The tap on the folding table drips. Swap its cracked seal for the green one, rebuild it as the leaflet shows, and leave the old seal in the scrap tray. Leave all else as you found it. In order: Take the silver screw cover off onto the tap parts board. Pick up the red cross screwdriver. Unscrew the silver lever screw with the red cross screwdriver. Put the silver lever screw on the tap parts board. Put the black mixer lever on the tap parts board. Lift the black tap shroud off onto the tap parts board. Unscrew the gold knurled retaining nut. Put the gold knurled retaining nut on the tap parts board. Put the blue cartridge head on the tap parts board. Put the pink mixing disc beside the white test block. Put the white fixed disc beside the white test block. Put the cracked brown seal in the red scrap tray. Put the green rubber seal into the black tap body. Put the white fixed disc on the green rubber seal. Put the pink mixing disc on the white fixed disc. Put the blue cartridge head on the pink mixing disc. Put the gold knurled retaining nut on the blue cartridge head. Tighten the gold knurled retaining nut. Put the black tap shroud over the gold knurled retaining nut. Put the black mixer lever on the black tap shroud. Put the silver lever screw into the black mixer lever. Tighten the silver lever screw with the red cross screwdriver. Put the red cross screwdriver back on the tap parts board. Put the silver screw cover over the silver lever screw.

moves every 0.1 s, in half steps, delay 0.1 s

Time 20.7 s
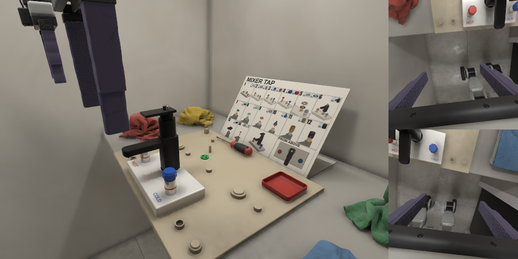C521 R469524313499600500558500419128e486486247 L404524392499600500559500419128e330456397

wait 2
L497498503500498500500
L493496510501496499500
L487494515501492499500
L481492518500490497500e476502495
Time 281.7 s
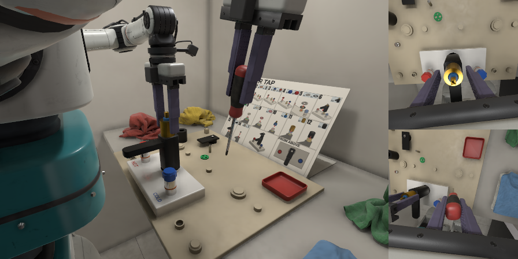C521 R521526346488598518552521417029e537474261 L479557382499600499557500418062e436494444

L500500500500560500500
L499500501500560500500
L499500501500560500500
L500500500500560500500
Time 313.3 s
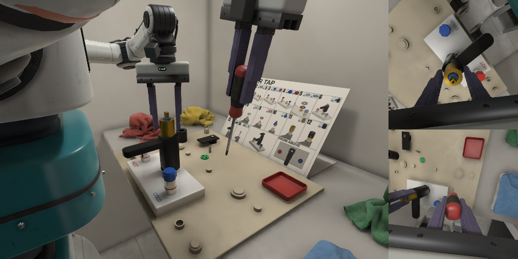C521 R521526346488598518552521417029e537474261 L479557383499600501400499495047e439508442

L500500500500500500496
hold
L500500500500500500496
hold
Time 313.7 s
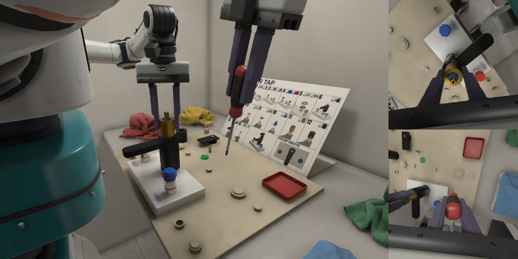C521 R521526346488598518552521417029e537474261 L480557383500600501400500495041e439508442

L500500500500500500496
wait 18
L500500500500484500500
L500500500500454500500
L500500500500430500500
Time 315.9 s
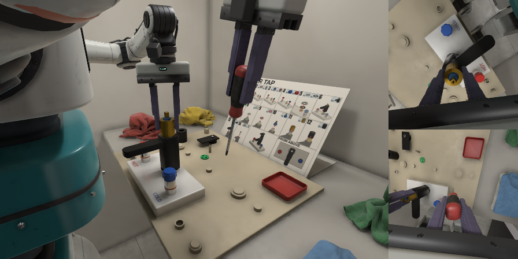C521 R521526346488598518552521417029e537474261 L479557383499600501401500485041e439508442

L500500500500424500500
L500500500500422500500
L500500500500422500500
L500500500500422500500
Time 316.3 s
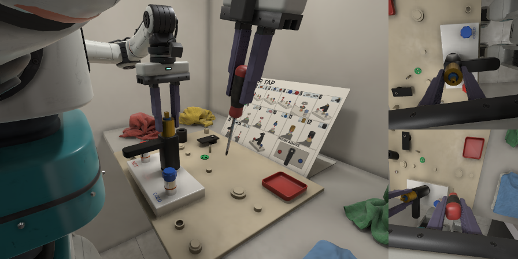C521 R521526346488598518552521417029e537474261 L479557383499600500426500433041e439508442

L500500500500422500500
L500500500500422500500
L500500500500422500500
L500500500500422500500
